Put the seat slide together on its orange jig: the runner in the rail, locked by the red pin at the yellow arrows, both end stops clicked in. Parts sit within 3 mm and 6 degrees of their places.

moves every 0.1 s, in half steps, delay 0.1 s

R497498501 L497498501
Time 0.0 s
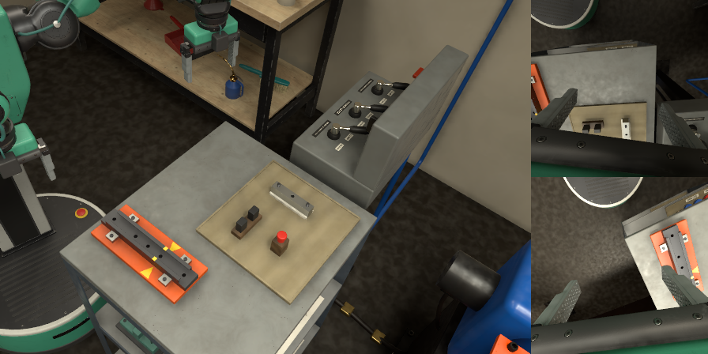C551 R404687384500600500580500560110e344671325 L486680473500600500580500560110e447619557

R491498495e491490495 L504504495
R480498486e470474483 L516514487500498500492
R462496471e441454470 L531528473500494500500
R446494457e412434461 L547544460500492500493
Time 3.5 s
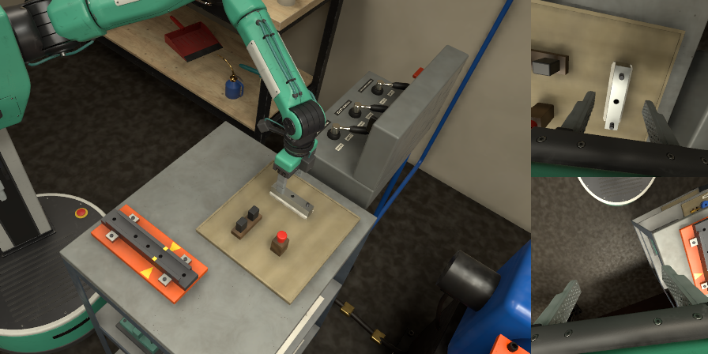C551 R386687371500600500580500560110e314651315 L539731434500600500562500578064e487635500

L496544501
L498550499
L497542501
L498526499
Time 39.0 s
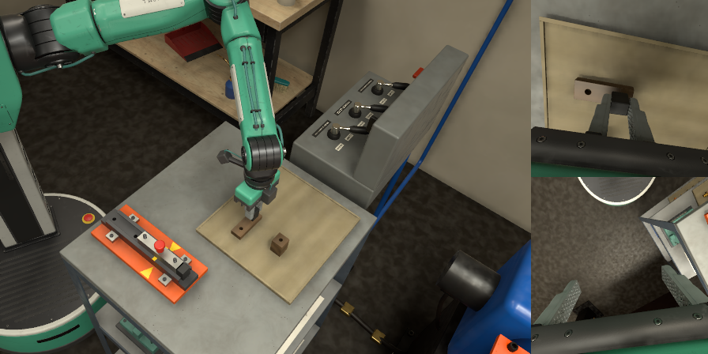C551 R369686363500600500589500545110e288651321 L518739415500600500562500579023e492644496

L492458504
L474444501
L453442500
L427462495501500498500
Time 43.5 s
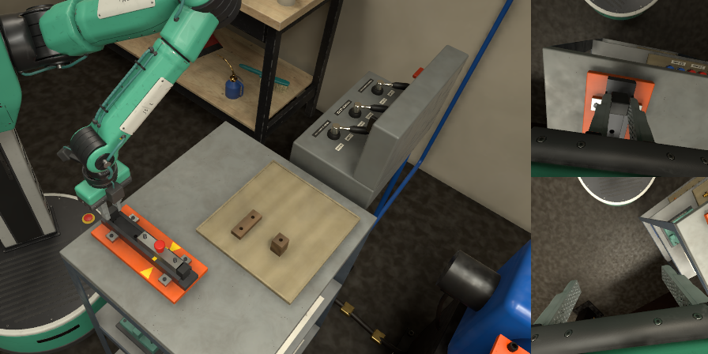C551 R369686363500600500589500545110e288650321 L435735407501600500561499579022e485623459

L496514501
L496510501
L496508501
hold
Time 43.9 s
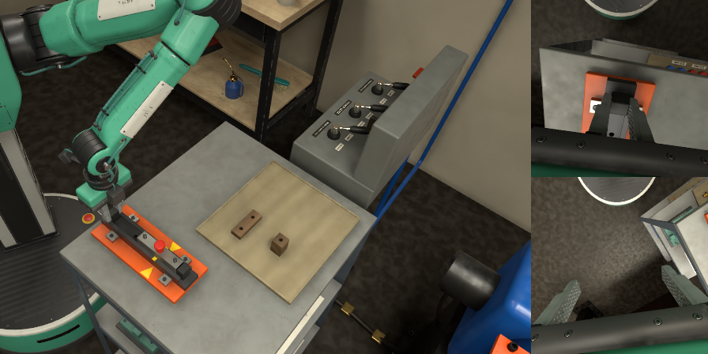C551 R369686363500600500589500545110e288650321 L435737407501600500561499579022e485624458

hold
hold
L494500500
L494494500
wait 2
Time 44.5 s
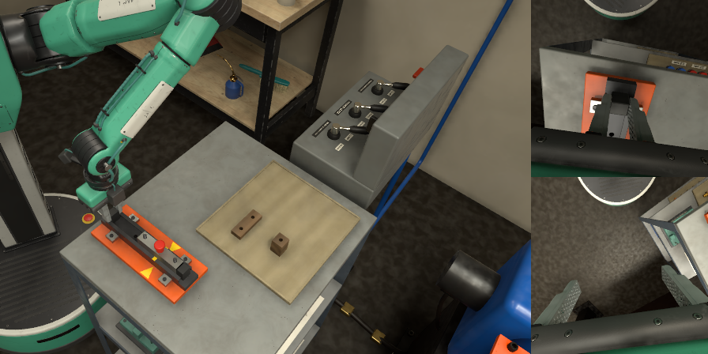C551 R369687363500600500589500545110e288651321 L435737407501600500561499579022e485624458

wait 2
L494498500
L493502502
hold
L493502502499498502527
hold
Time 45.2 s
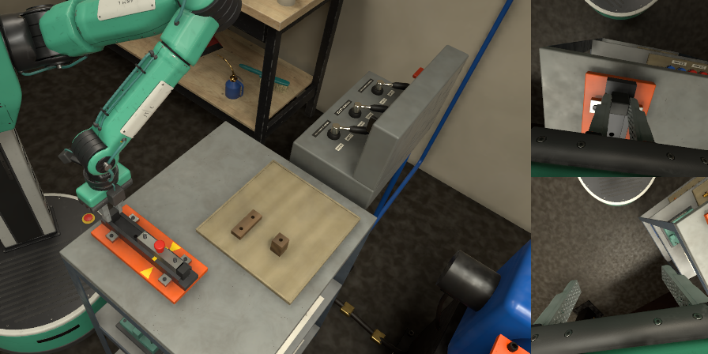C551 R369686363500600500589500545110e288650321 L435737407501600500561499579022e485623458

hold
L497500501500500500500
L497494501
L498474499
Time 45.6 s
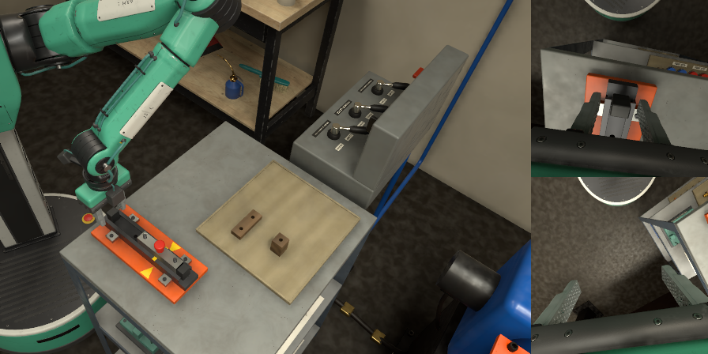C551 R369687363500600500589500545110e288651321 L434737407500600500561500579049e485624458

L500452500
L500434500
L503424503500500500515
L512414509
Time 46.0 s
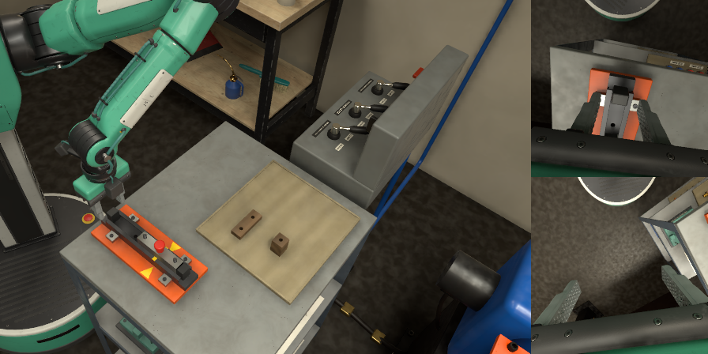C551 R369687363500600500589500545110e288650321 L435728406500600500561500579049e484620464

L519410513500500500527e499490578
L520420516e501500573
L520434514500500500503e498504557
L514452509e497502537
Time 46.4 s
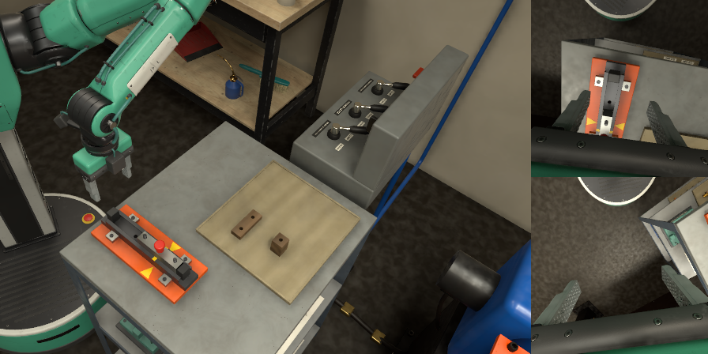C551 R369686363500600500589500545110e288650321 L438710409500600499561501579076e484617481

L506470507e498500518
L501486504e499498504
Le499498496
hold
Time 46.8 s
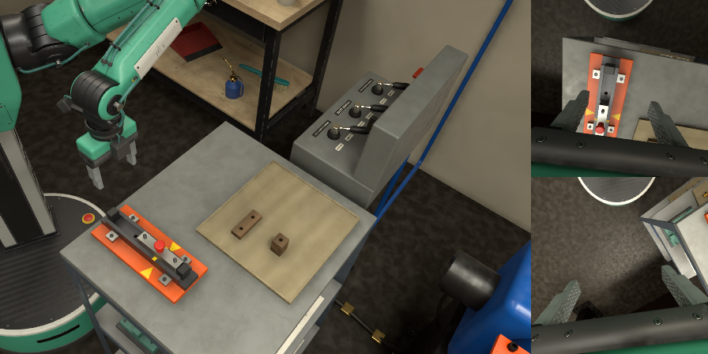C551 R369686363500600500589500545110e288650321 L441703410500600499561501579079e483617487

hold
hold
hold
hold
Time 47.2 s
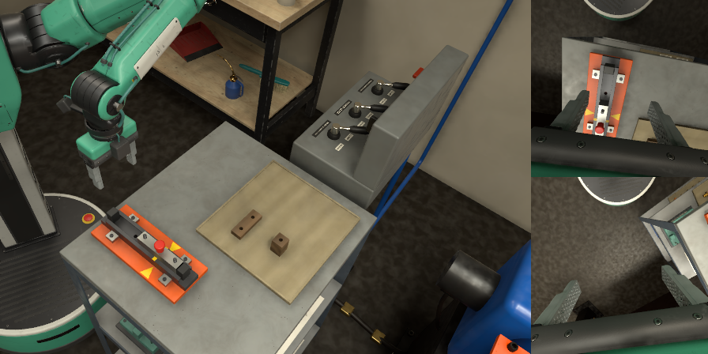C551 R369687363500600500589500545110e288650321 L441703410500600500561500579079e483617487

hold
hold
hold
hold
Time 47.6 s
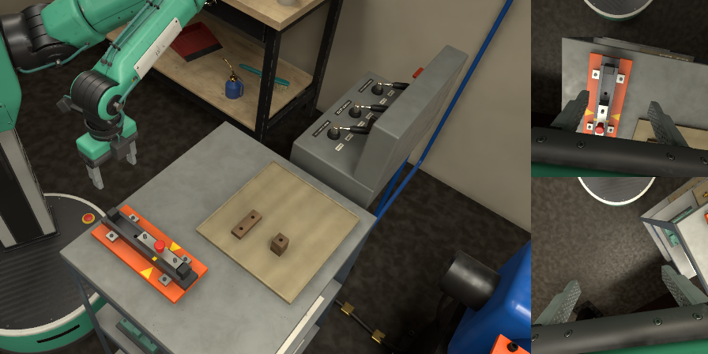C551 R369687363500600500589500545110e288650321 L441703410500600500561500579079e483617487

done
